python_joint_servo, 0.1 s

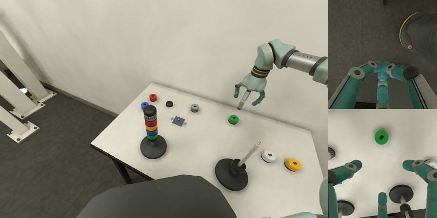R joints 101 60 -108 76 -113 100 -26, 524 -478 940, 0 0 -100, -99 -17 0, 81, tips 0 -49 146, 42 24 146, -41 24 146. L joints 123 78 -91 120 -128 147 -103, 329 402 1112, 0 1 -100, 0 -100 -1, 0, tips 0 6 146, 5 -2 147, -5 -2 146. Torso joints 353. Base. Head -10 45. Camera 105 -14 1390, 69 -12 -71, -18 -98 0
right.servo_j([1.763, 1.046, -1.886, 1.321, -1.976, 1.745, -0.452])
right.gripper.move(0.081)
right.move_thumb(0.000, -0.049, 0.146)
right.move_index(0.042, 0.024, 0.146)
right.move_middle(-0.041, 0.024, 0.146)
left.servo_j([2.138, 1.353, -1.595, 2.099, -2.228, 2.570, -1.794])
left.gripper.move(0.000)
left.move_thumb(0.000, 0.006, 0.146)
left.move_index(0.005, -0.002, 0.147)
left.move_middle(-0.005, -0.002, 0.146)
torso.move(0.353)
base.move(0.000, 0.000, 0.000)
head.move(-0.176, 0.787)

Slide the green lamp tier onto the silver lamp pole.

right.servo_j([1.632, 0.994, -1.857, 1.145, -1.929, 1.628, -0.477])
right.move_middle(-0.042, 0.024, 0.146)
left.gripper.move(0.050)
left.move_thumb(0.000, -0.025, 0.122)
left.move_index(-0.033, 0.019, 0.106)
left.move_middle(0.032, 0.019, 0.107)
head.move(-0.174, 0.787)
